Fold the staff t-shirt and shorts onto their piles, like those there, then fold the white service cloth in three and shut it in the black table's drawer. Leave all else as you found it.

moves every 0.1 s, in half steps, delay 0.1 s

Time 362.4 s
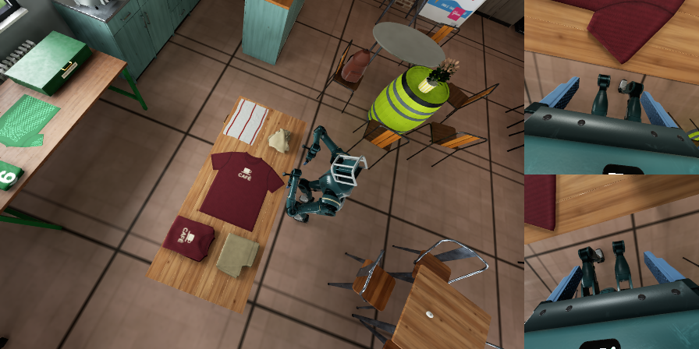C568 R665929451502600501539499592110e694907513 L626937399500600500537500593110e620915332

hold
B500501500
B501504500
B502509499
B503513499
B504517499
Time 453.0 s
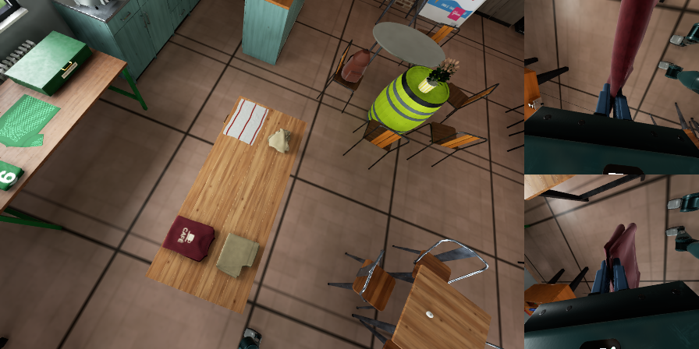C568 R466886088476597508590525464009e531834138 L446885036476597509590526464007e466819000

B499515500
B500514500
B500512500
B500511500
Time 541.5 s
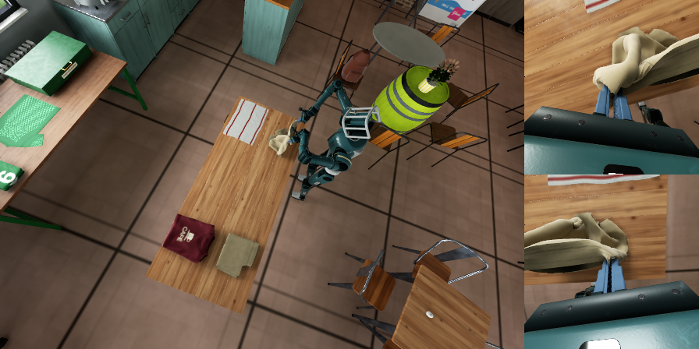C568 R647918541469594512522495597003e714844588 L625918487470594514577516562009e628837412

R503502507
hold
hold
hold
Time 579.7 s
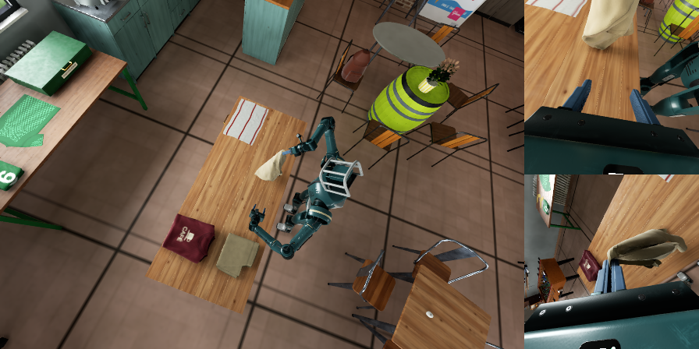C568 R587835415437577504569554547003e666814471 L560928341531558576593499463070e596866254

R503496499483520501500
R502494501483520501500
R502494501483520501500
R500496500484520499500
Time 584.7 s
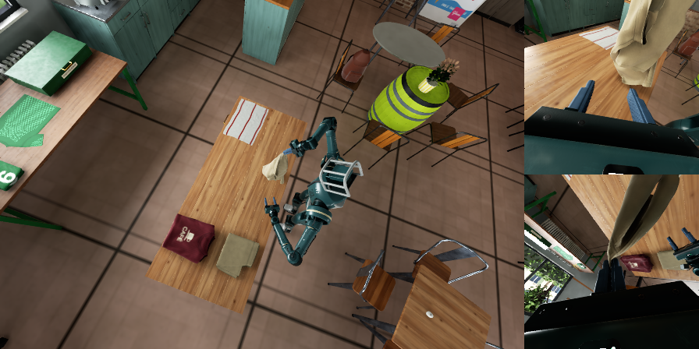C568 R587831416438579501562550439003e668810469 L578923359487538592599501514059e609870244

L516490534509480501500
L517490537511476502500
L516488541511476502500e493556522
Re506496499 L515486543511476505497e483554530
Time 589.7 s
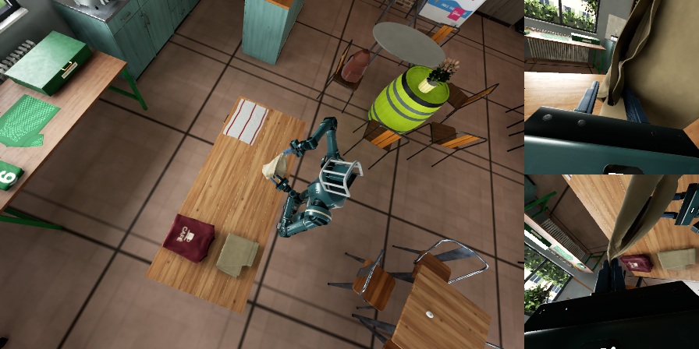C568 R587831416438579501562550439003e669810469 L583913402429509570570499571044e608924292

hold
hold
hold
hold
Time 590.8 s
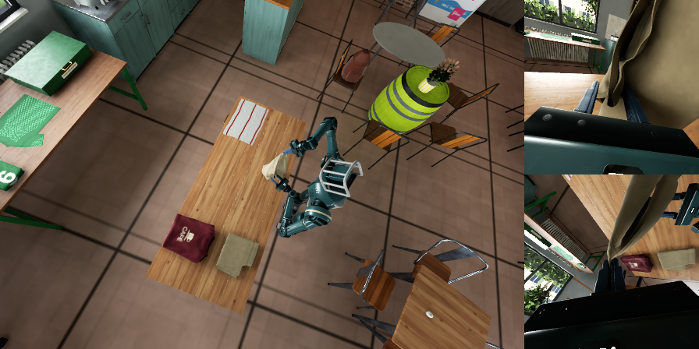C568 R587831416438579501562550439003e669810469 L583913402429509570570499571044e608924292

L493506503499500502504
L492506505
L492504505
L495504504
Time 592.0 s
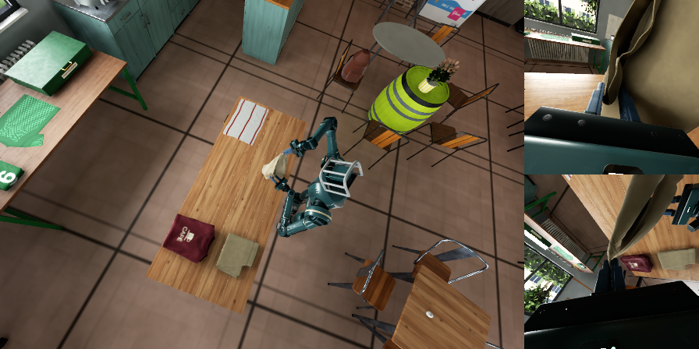C568 R587831416438579501562550439003e669810469 L582914403429509570570500571023e607924293

L500500500500500500492
hold
L498500499
hold
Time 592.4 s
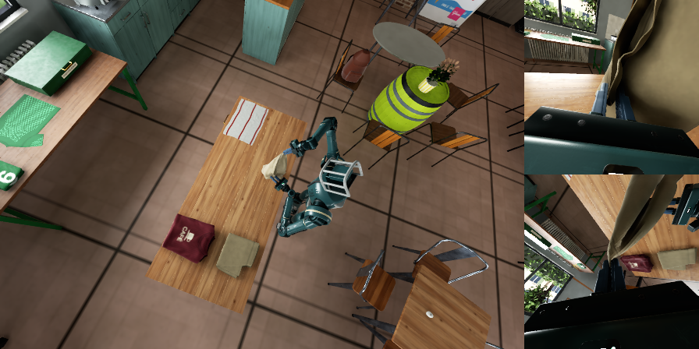C568 R587831416438579501562550439003e669810469 L582914403429509570570500571015e608924292

hold
L500500500500500500494
hold
L500500500500500500497
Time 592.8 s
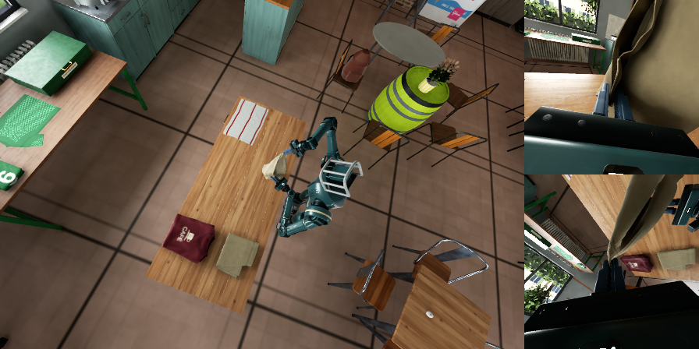C568 R587831416438579501562550439003e669810469 L581914403429509570570500571008e607924292

hold
hold
hold
hold
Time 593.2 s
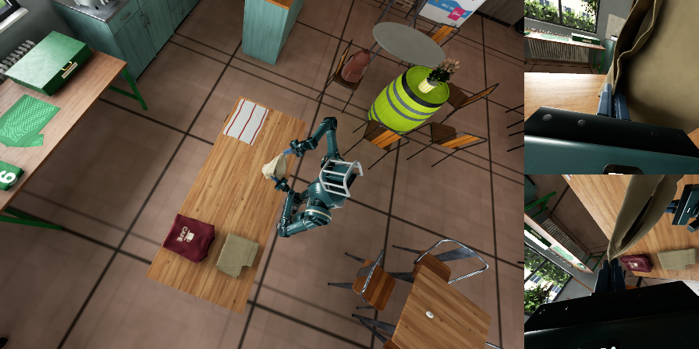C568 R587831416438579501562550439003e669810469 L581914403429509570570500571004e607924292

hold
hold
hold
hold
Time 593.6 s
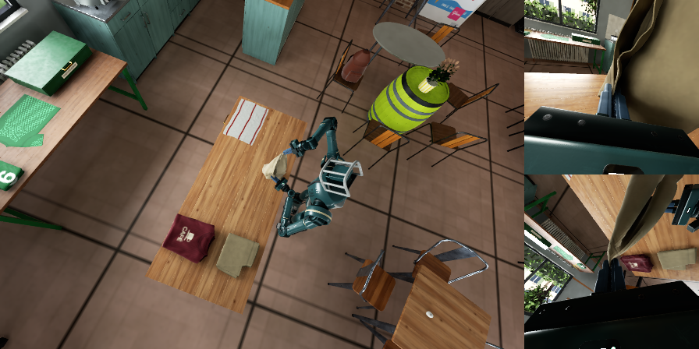C568 R587831416438579501562550439003e669810469 L581914403429509570570500571004e607924292

hold
hold
hold
hold
hold
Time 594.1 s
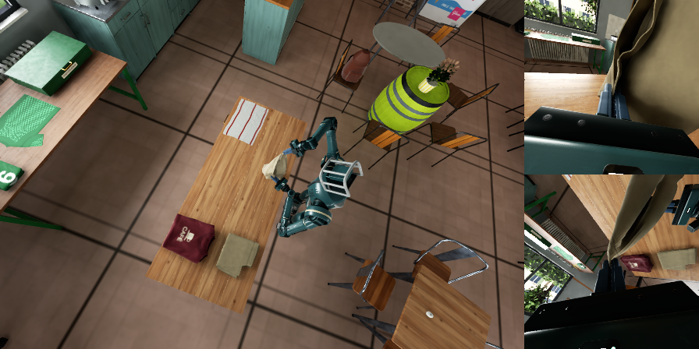C568 R587831416438579501562550439003e669810469 L581914403429509570570500571004e607924292

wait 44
R502500501501498498500 L499498494498502499500
R502500501503496499500 L498498489497508498500
R502502504506494499500 L495498485497512498500
R503502507507490500500 L496496481495516497500
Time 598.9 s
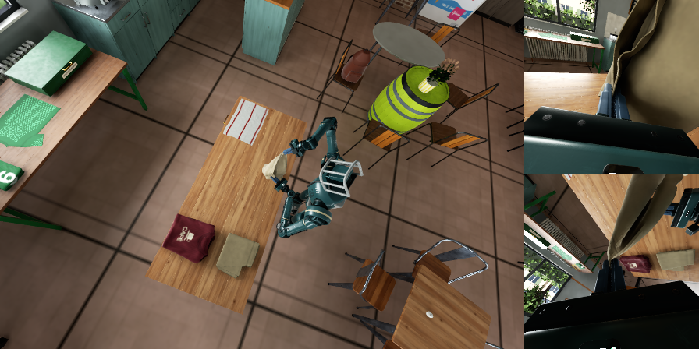C568 R587831416439579501563550441003e669810469 L581914402431511571572500570004e606922290

R505504508510486499500 L496494476493520496500
R504504509512486500500 L494492472492524495500
R504506509513486499500 L492494471492526495500
R504506509513484499500 L494492472492526495500
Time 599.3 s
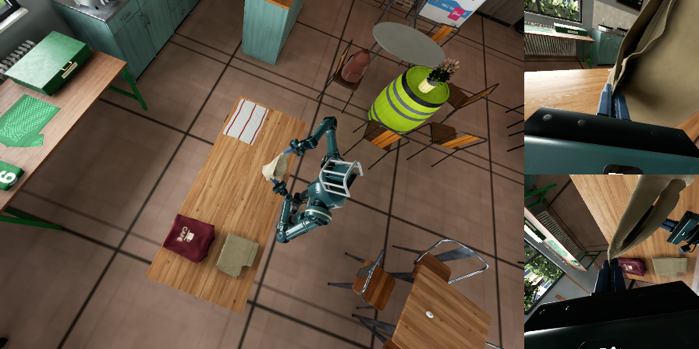C568 R588832418439579500568553449003e669812470 L580913398440515579580501561004e601913279

R505506508512484500500 L497490475492526495500e456402453
R505504508510486499500 L496490476494524494500e444376462
R504504509511486498500 L493492474493522496500e453370470
R504506509513484499500 L492492471490524496500e471378475
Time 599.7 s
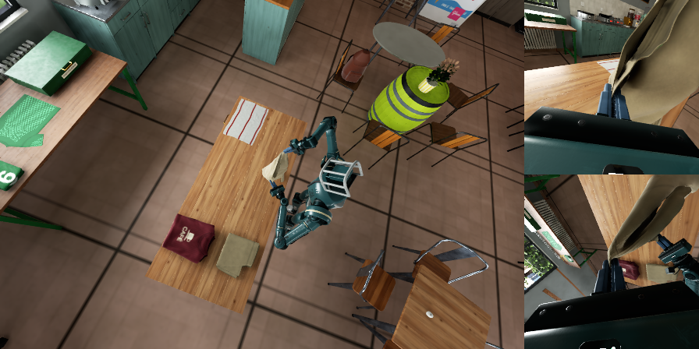C568 R589833419439579500574557463003e670813472 L579911392459523588591500542004e592892269

R505506510514484500500 L492490471488524497500e483386478
R505506510517484499500 L491488473486524496500e493398481
R505508510517482499500 L488486474487524499500e500410486
R502510511517482499500 L487484473487524499500e506422490
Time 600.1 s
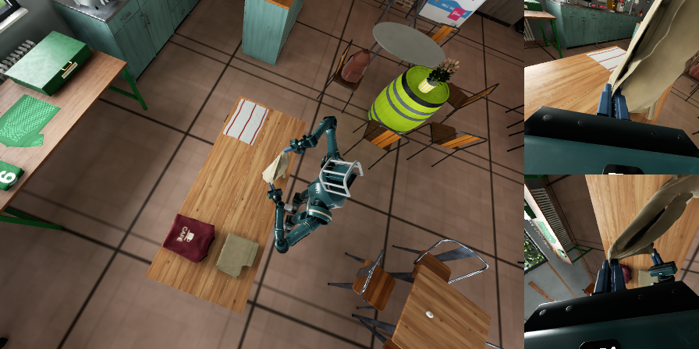C568 R589835421440580502578559479003e671815473 L577909385476531592597500526004e588868264

R502508511517484499500 L486484474487524499500
R504508512517484499500 L486482477487526499500
R504508512517482499500 L486482477486526500500
R502508511515482498500 L486480477486524500500e507462500
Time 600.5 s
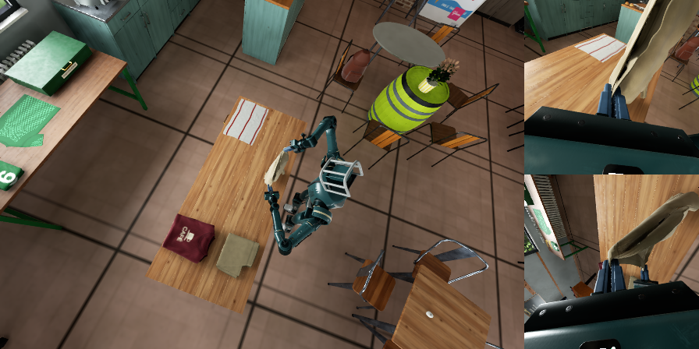C568 R590837424440580504580560496003e671816475 L574906380493540591600501507004e589853262

R502510511515484498500 L487478480487524499500
R502510511517484499500 L488480478487524499500
R501508513517482499500 L490478479487522501500e503492499
R501506513517482499500 L488476481485518505500e503494499
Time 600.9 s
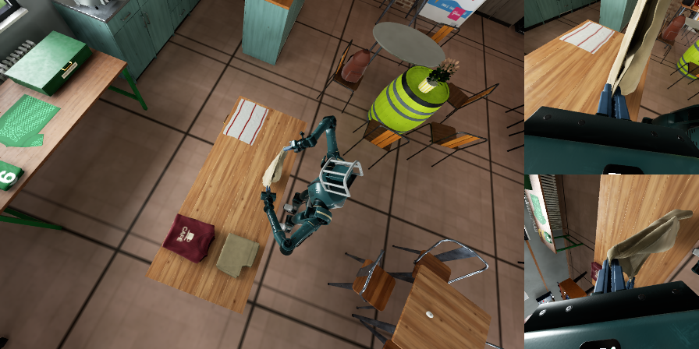C568 R590839426440580506580558514003e672818477 L571901375510549587599500489004e590846262

R502506511517484499500 L486474481485512509500e504484500
R500506512518484497500 L486470481485504516500e510478495
R499506513518482497500 L486468481483500523500e515480488
R499506513517482496500 L484464480485498524500e515478491
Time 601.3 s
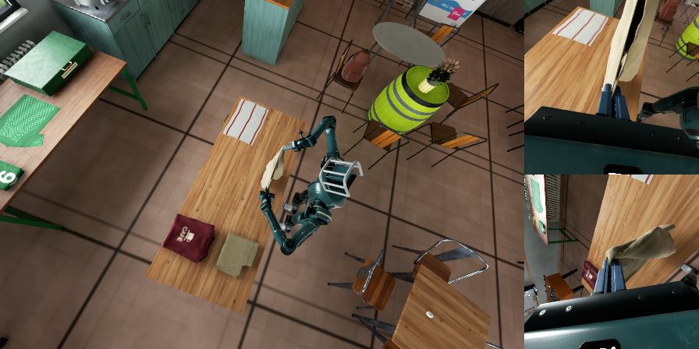C568 R590841428441580508578554532003e673819478 L568895371513560579598506480004e592844261

R497508512517482496500 L485462483485498524500e514478492
R494508513517482499500 L485458483483498523500e512480496
R494506513517482499500 L486456484483498523500e509486496
R494506513517484496500 L487454487483500523500
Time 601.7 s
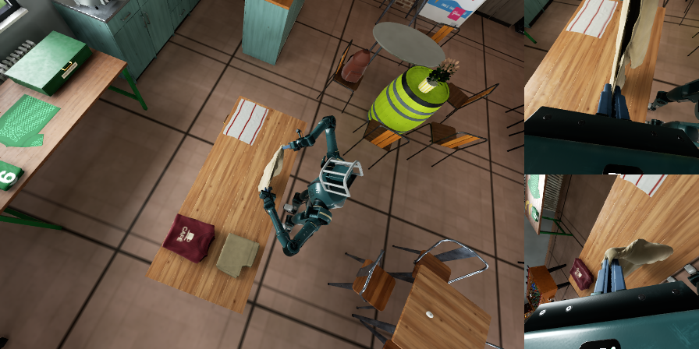C568 R589843431441580510573548549003e673821479 L565887367500570571596520480004e595839259

R493506515517484496500 L488456490483500523500
R491506513517482499500 L487456491484498521500
R491506513517482499500 L487456494484498521500
R492508512518482497500 L488458497483496523500
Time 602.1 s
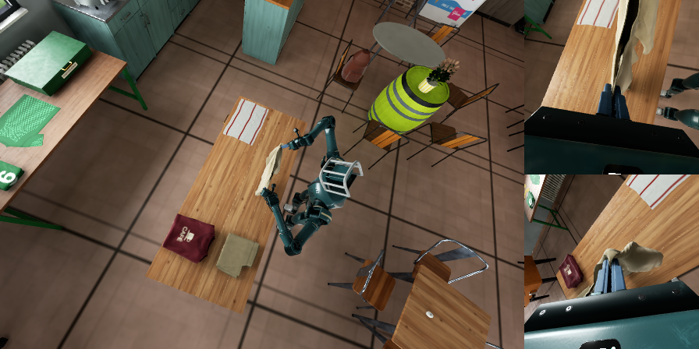C568 R588845434441580512567539563003e672822479 L562877364488577562592533477004e597834260

R494508513519482496500 L488460500484494521500
R494506513519482496500e501496498 L489460502484494518500
R494504513521482497500 L488460504483492520500
R492504512521482497500 L487460506483492520500
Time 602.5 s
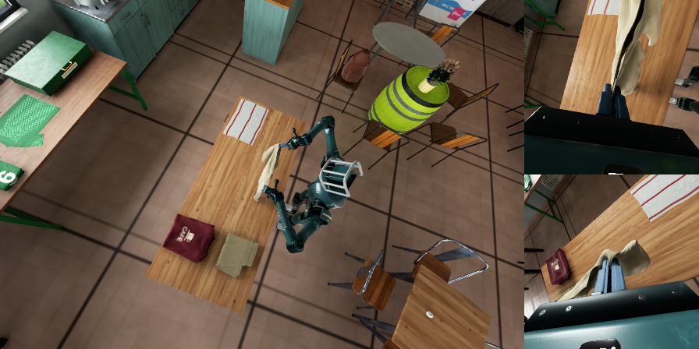C568 R586847436442580515558527577003e672823480 L559868364473581552586544476004e598826264

R492506512520482494500 L486460508483492520500
R491506513520482494500 L485460509484492518500e500466538
R491504513521484497500 L485460512484492518500e499466542
R492504512521484497500 L486460515483492520500
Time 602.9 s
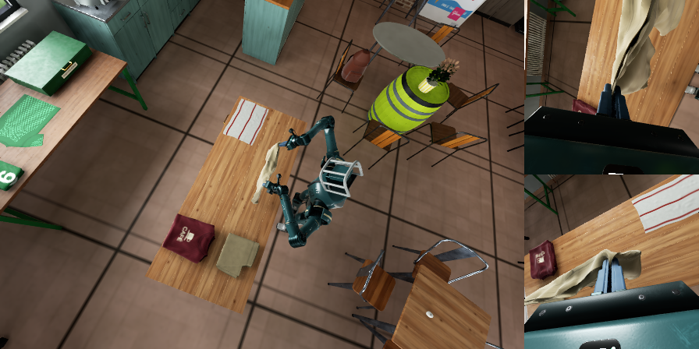C568 R585848439443580519547513587003e671823479 L556860366459582539581553474004e598817272

R494504510519484496500 L488462516484494518500
R494504510517486496500 L489468514486494515500
R494504506513490499500 L491474511491494511500
R495502504510492499500 L495482508492496509500
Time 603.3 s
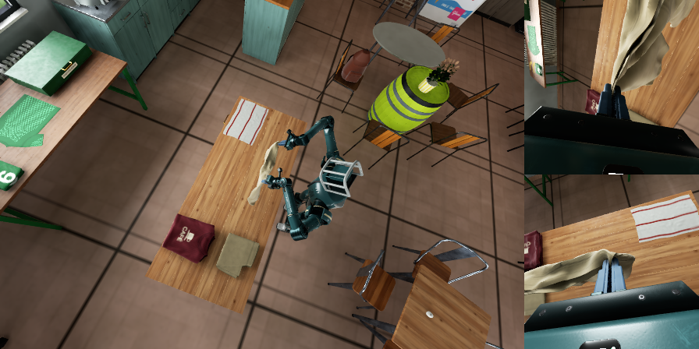C568 R583849441442578524537499593003e670823479 L554852369447580526575559472004e599809281

R499500502506494499500 L498488503
hold
L500498500
hold
